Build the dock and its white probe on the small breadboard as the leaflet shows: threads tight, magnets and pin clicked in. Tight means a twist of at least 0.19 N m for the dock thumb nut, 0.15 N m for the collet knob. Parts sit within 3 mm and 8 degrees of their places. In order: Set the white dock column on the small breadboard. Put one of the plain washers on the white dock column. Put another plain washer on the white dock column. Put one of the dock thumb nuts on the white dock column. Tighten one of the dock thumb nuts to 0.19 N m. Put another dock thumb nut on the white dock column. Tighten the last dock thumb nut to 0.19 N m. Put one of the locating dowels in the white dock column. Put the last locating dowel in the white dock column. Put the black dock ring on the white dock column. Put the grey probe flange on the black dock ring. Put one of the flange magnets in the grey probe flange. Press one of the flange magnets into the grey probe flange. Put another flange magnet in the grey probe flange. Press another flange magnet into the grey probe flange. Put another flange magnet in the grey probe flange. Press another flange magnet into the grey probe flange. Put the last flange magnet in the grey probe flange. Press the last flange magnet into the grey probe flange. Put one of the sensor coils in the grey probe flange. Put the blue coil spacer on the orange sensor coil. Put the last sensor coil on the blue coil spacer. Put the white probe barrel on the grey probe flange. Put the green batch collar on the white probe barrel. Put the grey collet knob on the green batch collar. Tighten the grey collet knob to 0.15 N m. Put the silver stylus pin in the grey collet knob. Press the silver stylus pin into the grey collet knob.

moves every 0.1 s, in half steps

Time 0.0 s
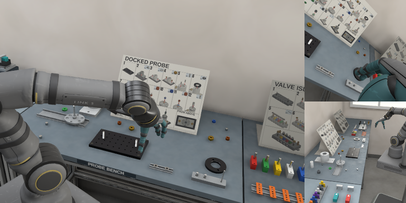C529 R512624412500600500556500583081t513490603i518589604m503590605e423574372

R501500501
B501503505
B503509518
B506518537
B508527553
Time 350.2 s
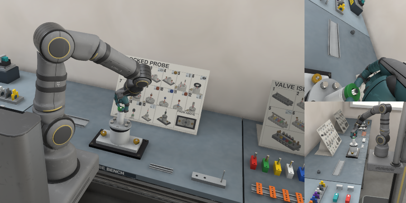C529 R484646487501600501443500582012t514522591i515555592m505538554e443563428

R500512500
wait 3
Rt500502499i500497499
Rt500501500i500499500
Rt500499500i500501500
Rt500498500i500502500
Rt500497500i500502500
Rt500497500i500503500
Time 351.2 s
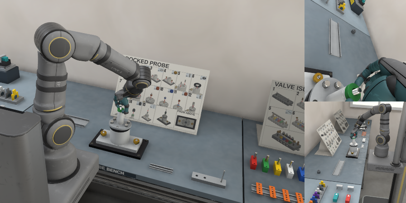C529 R484646487501600501443500582015t514519591i515557592m505538554e444563429

Rt499494500i499506500m500499503
Rt499497500m500499505
Rm500499506
Rm500500505
hold
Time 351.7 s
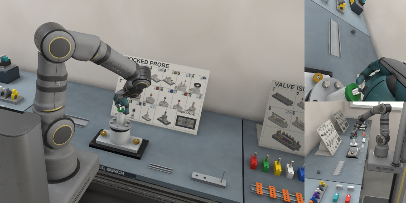C529 R484646487501600501443500582021t513516591i514563592m505537561e444563429

Rm500500502
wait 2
R501482502
R501464502
R501448502
R501446502
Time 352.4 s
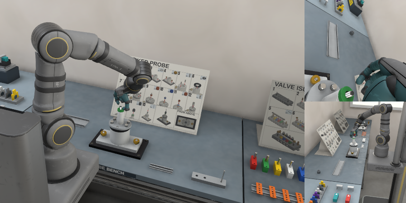C529 R484641487501600501443500582021t513516591i514563592m505537562e442563427

R503460501
hold
hold
hold
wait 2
Rt501499503i500503504m500500504
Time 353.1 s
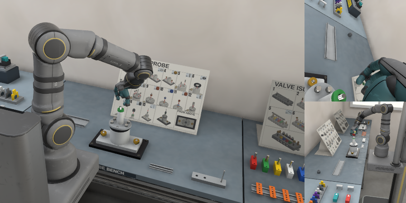C529 R484638487501600501443500582021t513516591i514563592m505536562e441563426

Rt501492510i501511511m499504520
Rt502482513i502520512m499524537
Rt500477509i503521507m500544537
Rt499482502i505511502m501547522
Rt498490499i505505500m501530506
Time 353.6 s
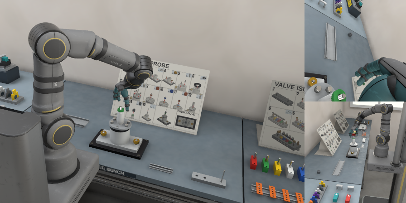C529 R484638487501600501443500582075t514493604i517587605m505574606e441563426

Ri503502500m501515500
hold
hold
R487490514500498500500t500507502i500498501m500498500
R468482528t500512502i500493501m500491500
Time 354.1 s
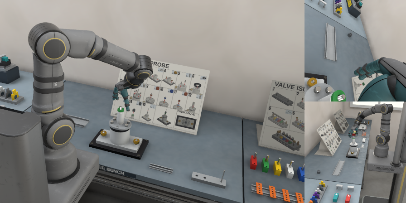C529 R484637487501600501443500582081t513492604i520587605m505588606e441563426

R439488555500494500500t500512501i500488501m500489500
R412504578500492500500t500511500i501489500m500489500
R392522595500490500500t500508499i501491499m500489499
R382534606500490500500t500510500i500491500m500488500
R377540610501490502500t500502500i500499500m500498500
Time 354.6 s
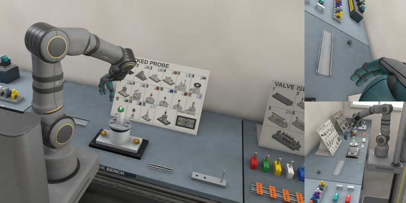C529 R466639503501600500438501578048t513509605i520570606m505569605e440563427

R374544612501490502500t500507500i500497500m500497500
R374544612501490502500t500503500i500496500m500496500
R374544612501490502500
R373544610501490502500t500501500i500499500m500499500
R373544610501490502500t500507499i500497499m500497499
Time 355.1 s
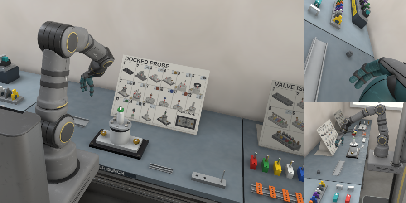C529 R442648525500600499433501574041t513513605i520567606m505566605e443564439

R373544610503490501500t500501500i500499500m500499500
R374544612503490501500t500499500
R374544612503490501500m500501500
R374544612501490502500
R374544612501490502500
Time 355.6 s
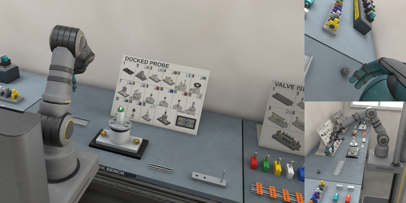C529 R420655544500600499428501570040t513513605i520566606m505566605e443572459

R375546611503490501500
R383556605503490501500
R397566593503492501500
R425572567
R454570542
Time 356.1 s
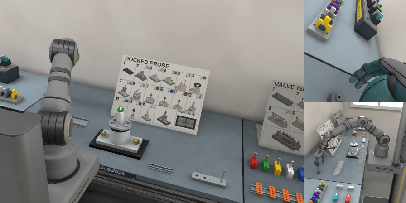C529 R397668564500600499424501565040t513513605i520566606m505566605e435589478

R480552522
hold
hold
R503502501
hold
hold
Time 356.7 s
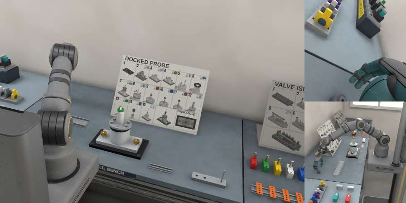C529 R396673566500600500424500565040t513513605i520566606m505566605e434594482

hold
R502498499500498500500
R504506503
R506520506
R506536508
R506546506
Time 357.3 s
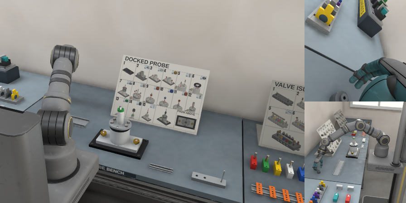C529 R396676567500600500423500564040t513513605i520566606m505566605e434596483

R504546503
R503540501
R502530499
R503516501
hold
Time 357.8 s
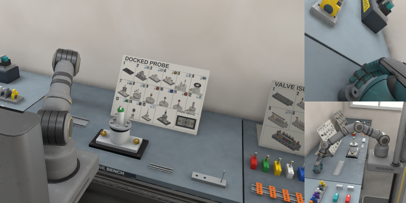C529 R396683567500600500423500564040t513513605i520566606m505566605e434600485

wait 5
R503498496
hold
hold
R502498499
hold
hold
Rt500506500i500494500m500495501
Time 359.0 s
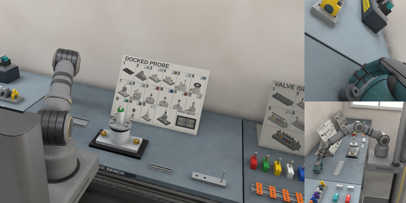C529 R397683567500600500423500564040t513513605i520566606m505566605e435600485

R501498502t500511500i500488500m500489501
Rt500504500i500498500m500499500
Rt501509498i499496499m500496498
Rt500503500i500496500m500495500
Rt500503499i500496499m500497499
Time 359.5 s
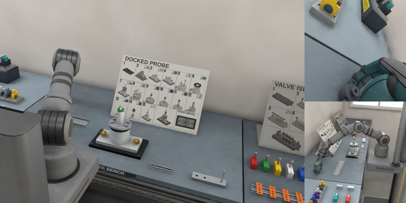C529 R397683567500600500423500564024t513522604i520558605m505559605e435600485

Rt500507498i500494499m500496499
Rt501515496i499493498m500495498
Rt502515496
Rt502515496i499492498m500493498
hold
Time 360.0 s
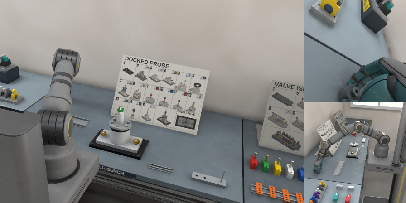C529 R397683567500600500423500564020t513524604i520556605m506557605e435600485

hold
R500480500
R500458500t502510498i499494499m499495499
R502430499
R502414499
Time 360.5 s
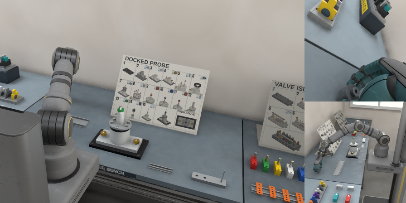C529 R396678568500600500423500564020t513523604i521556606m505556605e434598484

R502416499t501510497
R502426499
R502452499
R502472499
hold
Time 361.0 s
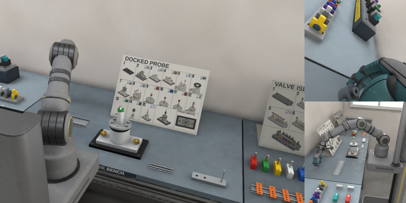C529 R396666567500600500423500564020t513523604i521556606m505556605e434592481

hold
hold
hold
B497498500
B487494500
B473487500
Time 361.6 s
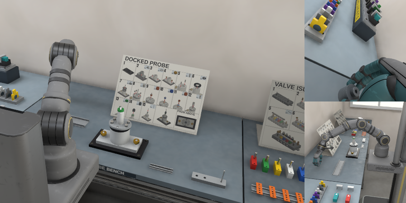C529 R397666566500600499423500564020t513523604i521556606m505556605e434592479

B460480500
B451474499
B445472499
B445472499
B449474500
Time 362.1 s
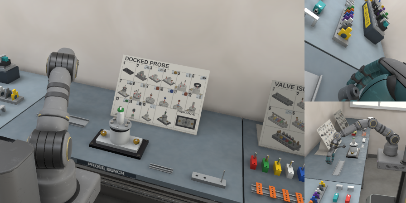C529 R403665540500600500423500564020t513523604i521556606m505556605e440592453

B458478500
B470485500
B485492500
hold
hold
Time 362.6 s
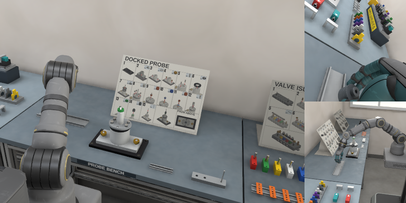C529 R406665525500600500423500564020t513523604i521556606m505556605e443592439

hold
hold
hold
hold
R520490491500496500500
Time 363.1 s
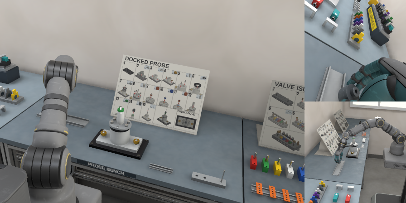C529 R406665526500600500423500564020t513523604i521556606m505556605e443592439

R543480479500490500500
R574464465500484500500
R599452452500478500500
R618442444500474500500i498493498m501495498
R628438439500472500500t501512497i498492498m501494498
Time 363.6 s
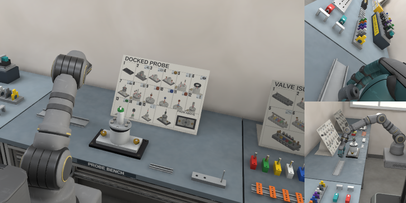C529 R419659519500600500417500556020t513523604i520556606m505556605e451586434

R634436436498470501500t501514496i498491497m500493497
R634436433498470501500
R636436432498468501500t501515495
R636436432497468499500
R639436433499468498500
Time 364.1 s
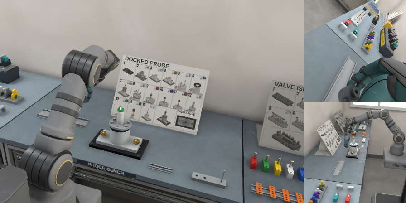C529 R447646505500600500407500537020t513523604i520555605m505556605e461579424

R637436434499470498500
R637436434500470500500
R637436434498470501500
R634442436498470501500
R625452441497472499500
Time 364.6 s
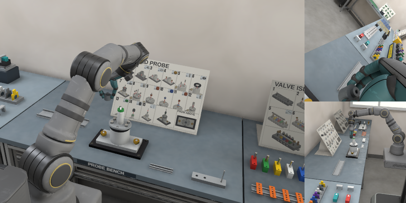C529 R470635494500600501402499520019t513523604i520555605m505556605e469577419

R601478451497478499500
R573500466497484499500
R543512479
Rt501510498i499494499m501496499
hold
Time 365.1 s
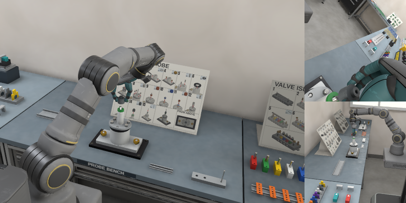C529 R484633487500600500400500509020t513523604i520555605m506556605e474580419

hold
Ri499494498m500496498
hold
R500500500
R501508497504500503500
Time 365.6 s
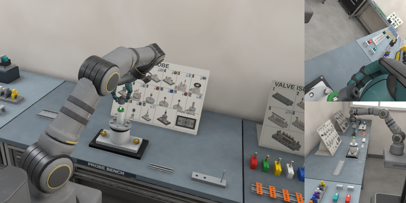C529 R484633487500600500400500509020t513523604i519555605m506556605e474580419

R499516494505500504500
R501522493t502512497
R500522496
R501520497501500502500m499495498
R502518499t502513496
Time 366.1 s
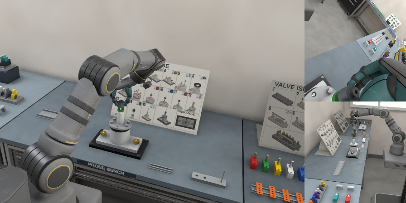C529 R484637486498600502400498509020t513523604i519555605m505556604e475579418

R502512499i499493498
R500508500t501513496
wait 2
Rt501514496i499492498m500494498
Rt501515496
R500502500500504500500
R500502500500524500500
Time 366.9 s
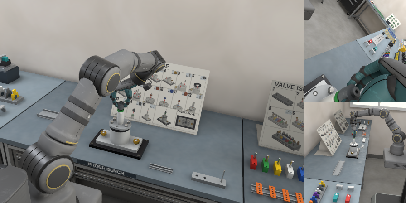C529 R484639486498600502400497509020t513523604i519555605m505556604e475579418

R500502500500552500500
R500502500500588500500
R500500500502618499500
R500500500502638499500
R500502500502646499500
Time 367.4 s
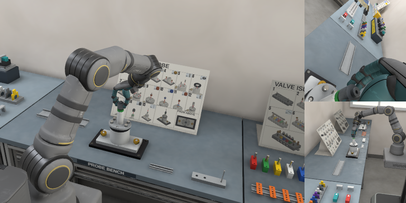C529 R484639486500600503420498560020t512523604i520555605m505556604e467570407

R502502499501648502500
R502502499501646502500
R502502499502630499500
R502502499502612499500
R500502500502594499500
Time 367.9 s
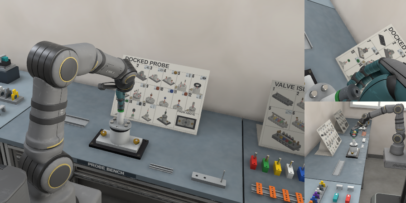C529 R484639485502600502501498600019t512524604i520555605m505556604e453564394

R501502502502586499500
R499502503502584499500
R499502503502584499500
R499502503500588500500
R502502504499604498500t504514496i499491498
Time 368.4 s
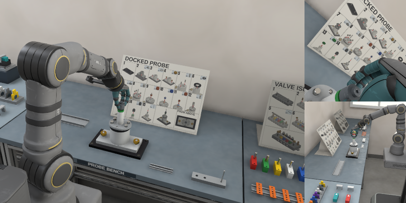C529 R484639485502600501550498587019t511524604i520556605m505557604e449563392

R502502504499622498500
R505500504500638496500
R504500503500646496500
R504500503500650496500
R504502503498650496500
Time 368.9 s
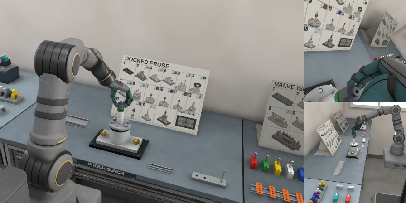C529 R484639486501600499599499512019t513524604i520556606m505556604e453567406

R504502503496650497500
R503502501497650499500
R502502499497650499500
R502502499497642499500
R500502500496606500500
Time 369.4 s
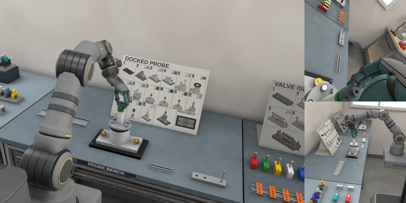C529 R484639486500600498564498423019t513524604i520555606m505556604e457581428

hold
hold
R500502500498508501500
hold
hold
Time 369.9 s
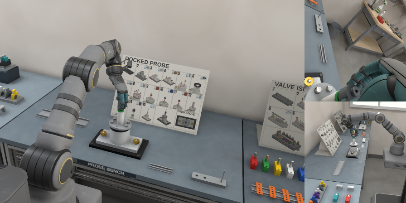C529 R484639486500600497541497409019t513524604i520555606m505556604e459586433

Rt502511497i498493498m500496499
Rt501504499i499498499m500498499
Rt500499500i500501500m500501500
Rt500499500m500501500
Rt500498500i500502500m500502500
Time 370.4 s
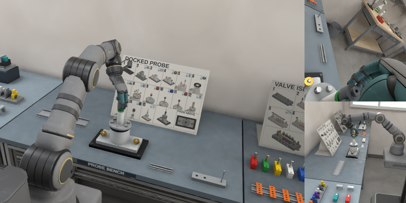C529 R484639486500600497540497409023t513522604i520557606m505557605e459587433

R502500499t500498500i500502500m500502500
Rt500495500i500506500m500505500
hold
Ri500503499m500502500
hold
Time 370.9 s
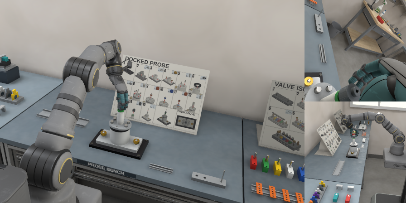C529 R484639486499600497541497409033t513517604i520563605m505562605e459587433

Ri500499500m500500501
hold
R500500500500496500500t499499500
R500500500500474500500
R500498500503446501500
R501498497503410501500
R501496497503380501500
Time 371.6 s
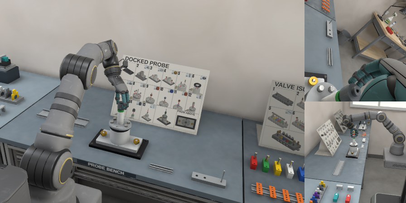C529 R484639486500600497559498420033t512516604i520562605m505562606e457582430

R501498497502360499500
R501498497502350499500
R501498497503348501500
R501498497501346502500
R501498497501346502500
